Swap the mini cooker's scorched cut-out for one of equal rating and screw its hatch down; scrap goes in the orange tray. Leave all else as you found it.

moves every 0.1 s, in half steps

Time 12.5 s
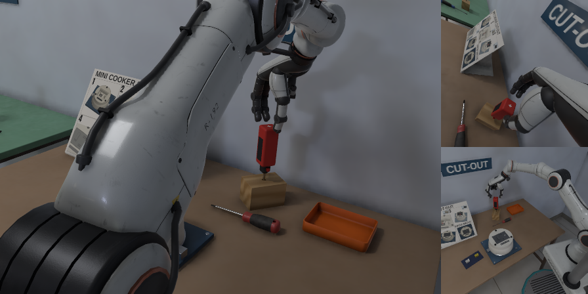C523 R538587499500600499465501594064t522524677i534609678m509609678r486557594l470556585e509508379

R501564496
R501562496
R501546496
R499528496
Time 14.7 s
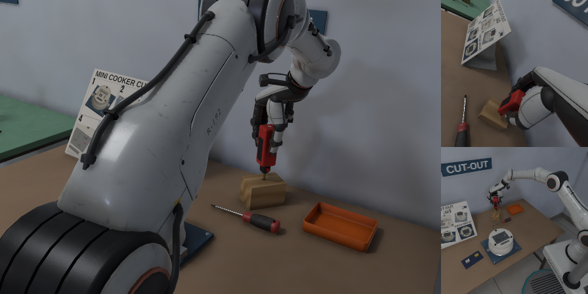C523 R538602499500600499465501594037t522536676i534594678m509594678r486557591l470556581e510511381

Rt502527492i498486496m500487495r500500496l501501496
Rt502527493r500500496
R500494498r500501496l500501497
R500492498r500501496l500501497
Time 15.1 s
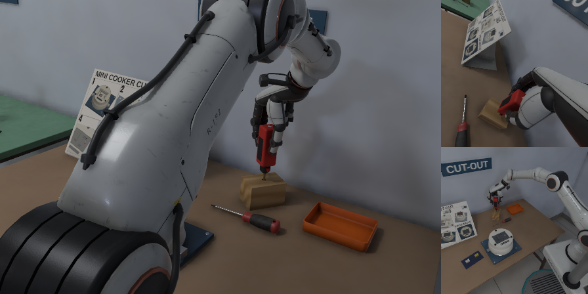C523 R538602499500600499465501594036t522537676i533594678m509594677r486557586l470557577e510511381

R498490498
R499478496r500501496l500501497
R499462496
R500440498
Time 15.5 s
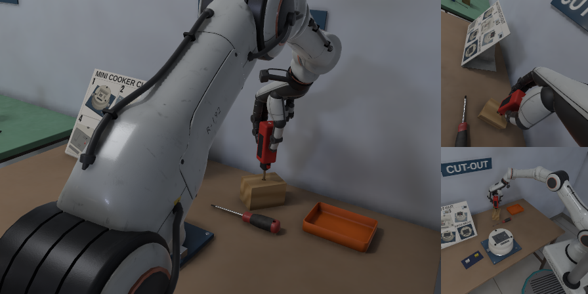C523 R538599499500600499465501594036t522537676i533594678m509594677r486558581l469558573e509510380

R500418498r499502499l500501499
R495406495
R486410487
R467430471r500502499
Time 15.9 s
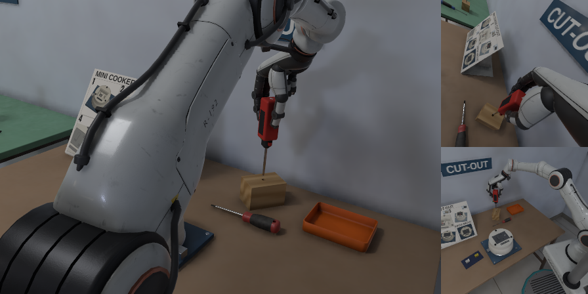C523 R536581498500600499465501594036t522537676i533594678m509594677r486560580l469559573e508505377

R443458448
R423478434
R417484427
R417484427
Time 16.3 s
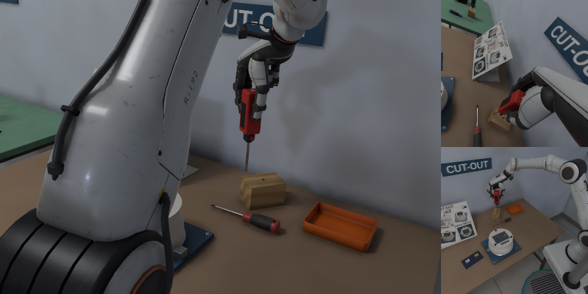C523 R522575486500600500465500594036t522537676i533594678m509594677r486561580l469559572e498488364

R417486427
R415484426
R415484426
R413484426
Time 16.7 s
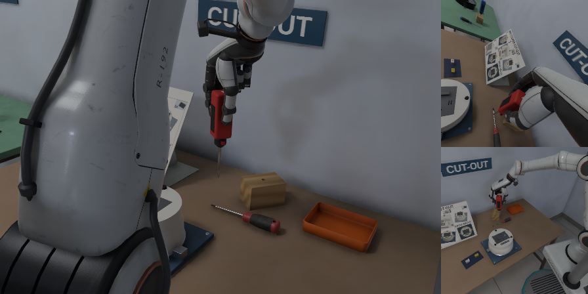C523 R503573470501600500465500594036t522537676i533594678m509594677r486561580l469559572e488477347

R415484426
R417484427
R417484427500498502500
R416486428
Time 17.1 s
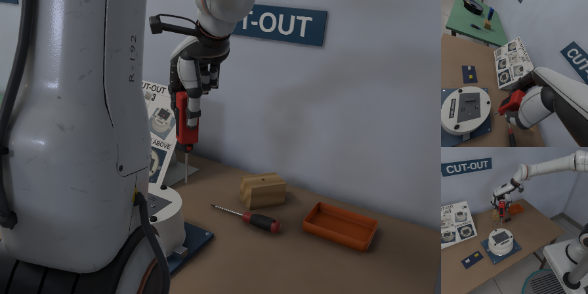C523 R485570455500600501465499594036t522537676i533594678m509594677r486561580l469559572e480471330

R418486431
R432492442
R458504463
R481514482498500502500
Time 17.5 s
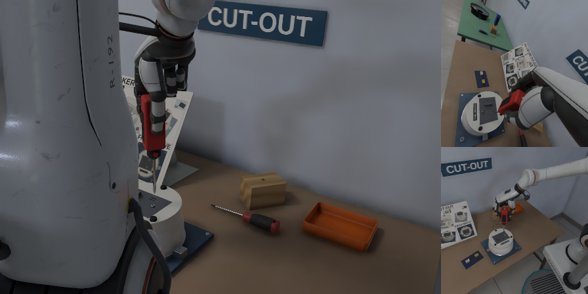C523 R470570443500600501465499594036t522537676i533594678m509594677r486561580l469559572e477470317

R495510495
hold
hold
hold
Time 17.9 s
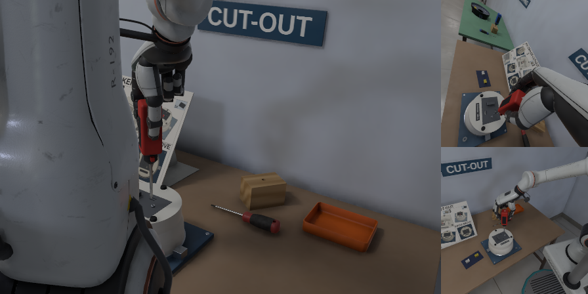C523 R470572442500600500465500594036t522537676i533594678m509594677r486561580l469559572e477470317

hold
hold
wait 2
R505508497
R507518493498500500500
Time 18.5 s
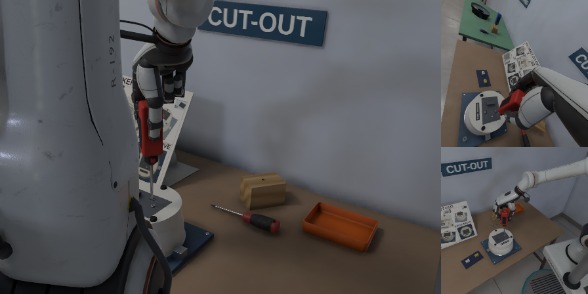C523 R470573442500600500465500594036t522537676i533594678m509594677r486561580l469559572e477470318

R505518493t503527492m498487495
R503510496
R500510498
R500512498
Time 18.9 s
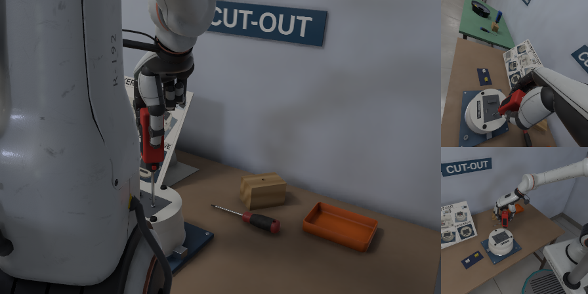C523 R470576442500600499465501594036t522537676i533594678m508594677r486561580l469559572e477470319

hold
R501508496
hold
hold
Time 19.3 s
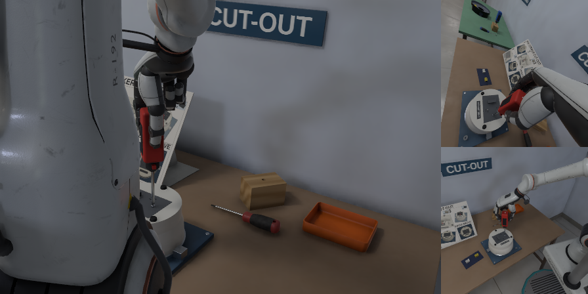C523 R470576442500600499465501594036t522537676i533594678m508594677r486561580l469559572e477470319

hold
hold
hold
hold
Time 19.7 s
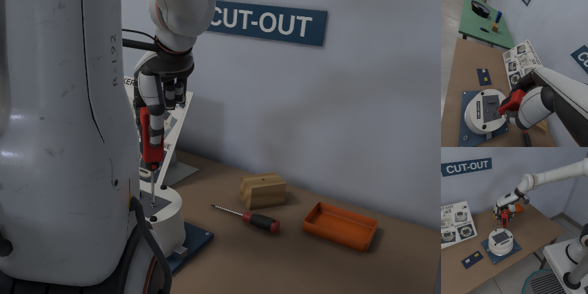C523 R470576442500600499465501594036t522537676i533594678m508594677r486561580l469559572e477470319

hold
hold
hold
hold
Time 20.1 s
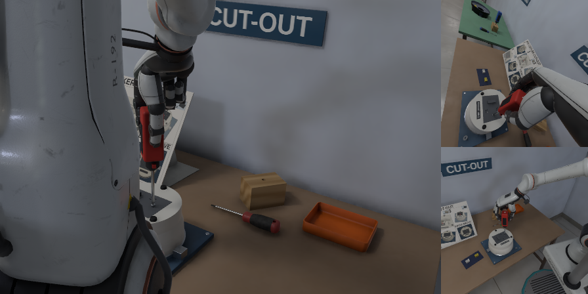C523 R470575442500600499465501594036t522537676i533594678m508594677r486561580l469559572e477470319

R501510494
hold
Rt501527492i499486496m500488496
R501510496
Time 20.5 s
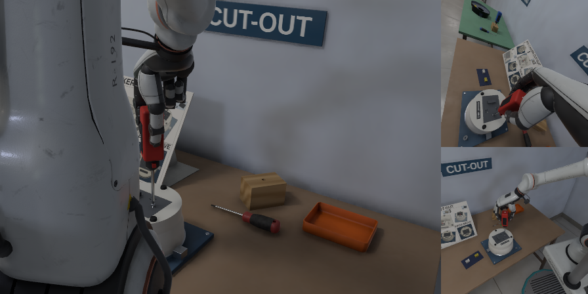C523 R470575442500600500465500594036t522537676i533594678m508594677r486561580l469559572e477470319

hold
hold
hold
hold
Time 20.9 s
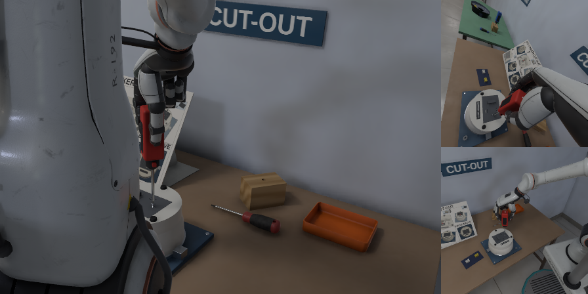C523 R470575442500600500465500594036t521537676i534594678m508594677r486561580l469559572e477470319

R501512496
R501512496
R501512494
R501512494
